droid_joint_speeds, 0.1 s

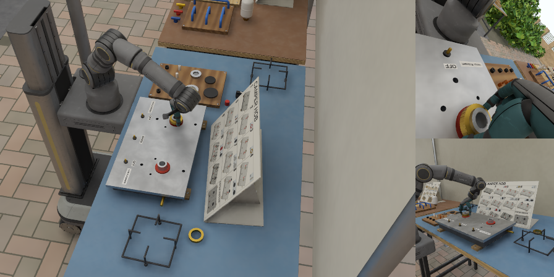R joints 45 28 22 84 11 99 -144, 391 -131 65, 0 0 -100, -49 87 0, 29, tips 15 11 105, 11 68 105, 5 37 60. Torso joints 459. Base. Camera 657 -1205 1229, -9 65 -76, 99 17 3

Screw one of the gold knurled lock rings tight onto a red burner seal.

[0.00, 0.00, 0.00, 0.00, 0.00, 0.00, 0.00, 0.59, -0.075, 0.014, 0.000, 0.064, -0.013, 0.001, 0.000, 0.000, 0.000, 0.000, 0.000, 0.000, 0.00]
